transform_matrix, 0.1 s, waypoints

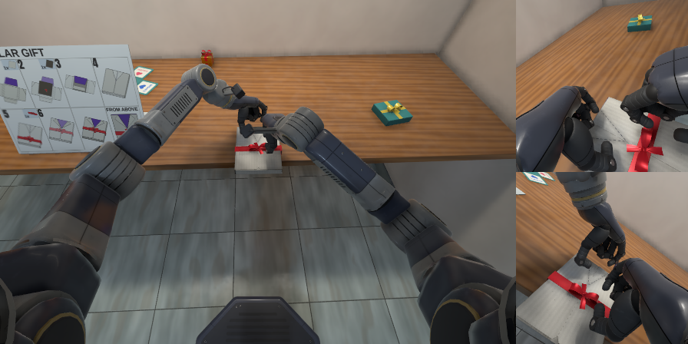R 576 -25 63, 14 15 -98, 98 13 16, 12, tips 17 28 106, 18 66 108, 6 44 74, -10 41 66, -21 39 59. L 654 3 47, -24 -29 -93, -77 64 0, 31, tips 15 -15 108, 16 -78 108, 6 -44 74, -10 -41 66, -21 -39 60. Base. Head 0 54. Camera 108 0 559, 59 0 -81, 0 -100 0
right matrix: -0.152 0.978 0.141 0.576 0.980 0.130 0.149 -0.025 0.127 0.161 -0.979 0.063; gripper: 0.012; thumb: 0.017 0.028 0.106; index: 0.018 0.066 0.108; middle: 0.006 0.044 0.074; ring: -0.010 0.041 0.066; little: -0.021 0.039 0.059
left matrix: -0.590 -0.771 -0.241 0.654 -0.713 0.637 -0.292 0.003 0.378 -0.001 -0.926 0.047; gripper: 0.031; thumb: 0.015 -0.015 0.108; index: 0.016 -0.078 0.108; middle: 0.006 -0.044 0.074; ring: -0.010 -0.041 0.066; little: -0.021 -0.039 0.060
base: 0.000 0.000 0.000
head: -0.003 0.940

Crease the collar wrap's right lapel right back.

right matrix: -0.163 0.976 0.141 0.567 0.978 0.141 0.156 -0.026 0.132 0.164 -0.978 0.062; gripper: 0.021; thumb: 0.016 0.019 0.106; index: 0.017 0.074 0.108; middle: 0.006 0.043 0.073; ring: -0.010 0.041 0.065; little: -0.021 0.039 0.060
left matrix: -0.590 -0.771 -0.240 0.655 -0.713 0.637 -0.292 0.008 0.378 -0.001 -0.926 0.049; gripper: 0.026; thumb: 0.016 -0.020 0.107; index: 0.017 -0.073 0.108; middle: 0.006 -0.044 0.073; little: -0.022 -0.039 0.060
